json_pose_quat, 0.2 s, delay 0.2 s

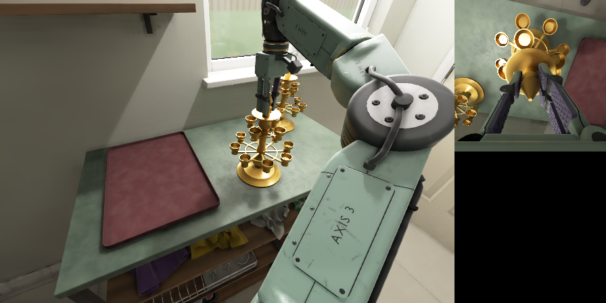R 778 -128 275, 0 -1 -100, -55 83 -1, 26. Base. Camera 242 -1 520, 79 -1 -62, -1 -100 0
{"arm": {"position": [0.778, -0.128, 0.275], "rotation": [0.002, 0.289, -0.957, 0.004], "gripper": 0.026}, "base": [0.000, 0.000, 0.000]}

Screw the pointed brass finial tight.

{"arm": {"gripper": 0.036}}
